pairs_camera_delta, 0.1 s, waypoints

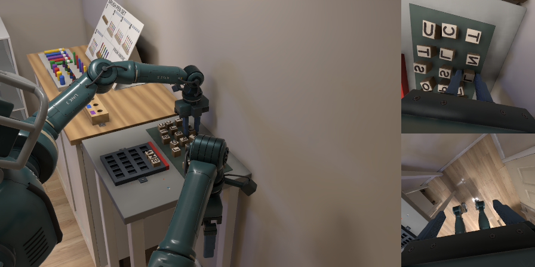R 8 208 883, -3 83 56, 14 56 -81, 110. L -34 -14 1460, -4 83 56, 88 -24 41, 31. Base. Camera 837, 3 -83 -56

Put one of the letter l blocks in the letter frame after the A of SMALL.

R: position x=+0 y=+0 z=+0 | L: grip=-17 | base forward=+1 left=+0 turn_left=+0.0
